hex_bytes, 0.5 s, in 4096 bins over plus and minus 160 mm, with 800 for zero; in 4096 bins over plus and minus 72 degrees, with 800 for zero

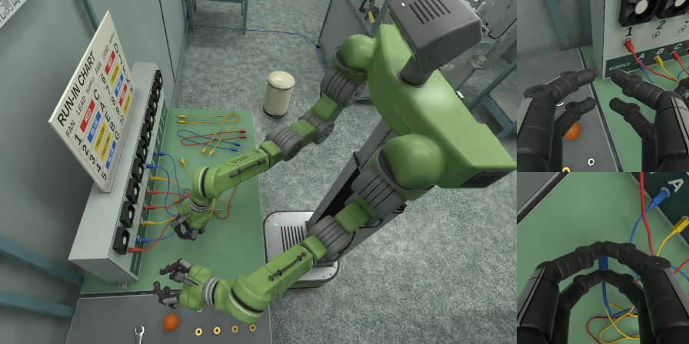R -144 819 305, -31 93 -20, -77 -12 63, 0, tips 18 -4 145, 18 5 145, -18 7 145, -18 -7 145. L -157 724 138, -80 56 23, 27 0 96, 15, tips 18 16 146, 18 -16 147, -18 -16 147, -18 16 146. Base. Camera 941, 9 82 56, 99 -11 0

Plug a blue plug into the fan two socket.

A02AA078F60D9C6B47FFF800800800800800800800800800800800800800800800800800800E0C800800800800800800800800800800800800800800800
